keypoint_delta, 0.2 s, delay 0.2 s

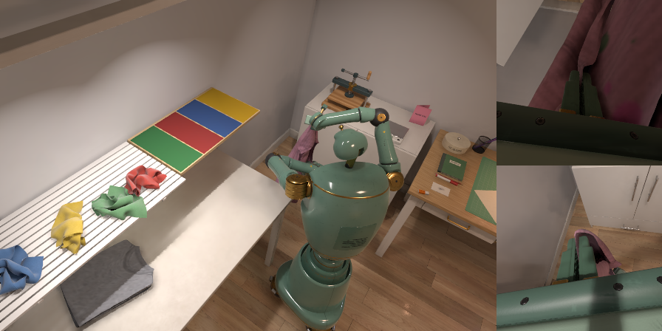R 455 1174 1551, 12 62 77, 98 7 -21, 3. L 468 1547 1579, -22 59 77, -86 26 -45, 3. Base. Camera 2302, 5 70 71, 100 -8 0

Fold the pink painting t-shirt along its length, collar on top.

R503515497489511492499509493 L474506517497510489496498500 B500500500
